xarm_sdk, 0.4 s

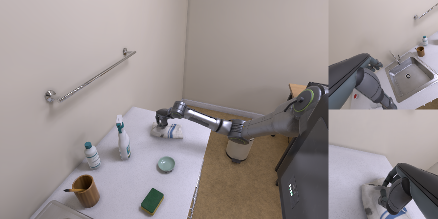R 686 -530 52, 17 3 -99, 77 -63 11, 0, tips 21 45 128, 23 61 130, 8 53 74, -12 51 67, -26 50 61. L 443 406 612, 0 0 -100, -100 0 0, 114, tips 18 13 147, 25 -124 148, 5 -124 149, -15 -125 145, -33 -123 122. Camera 334 266 822, 30 -75 -59, -93 -37 -1
right.set_servo_cartesian([685.7, -529.6, 51.7, 173.6, -7.6, 51.6])
right.set_gripper_position(0)
right.move_thumb(20.5, 45.0, 128.0)
right.move_index(22.6, 61.3, 130.1)
right.move_middle(7.8, 53.3, 74.3)
right.move_ring(-12.2, 50.9, 66.9)
right.move_little(-26.1, 49.8, 60.6)
left.set_servo_cartesian([443.1, 406.0, 611.6, 179.9, 0.0, -90.0])
left.set_gripper_position(850)
left.move_thumb(17.9, 12.6, 147.0)
left.move_index(25.1, -124.1, 148.4)
left.move_middle(4.8, -124.5, 149.1)
left.move_ring(-14.9, -125.1, 144.7)
left.move_little(-33.4, -123.0, 122.4)

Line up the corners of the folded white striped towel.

right.set_servo_cartesian([704.4, -545.7, 43.9, 187.1, -7.6, 56.8])
right.move_thumb(22.5, 54.9, 123.0)
right.move_index(24.8, 51.6, 123.9)
right.move_middle(7.7, 53.4, 75.1)
right.move_ring(-12.4, 50.6, 66.6)
right.move_little(-25.2, 49.1, 61.2)
left.set_servo_cartesian([443.3, 406.0, 611.5, 179.9, 0.1, -90.0])
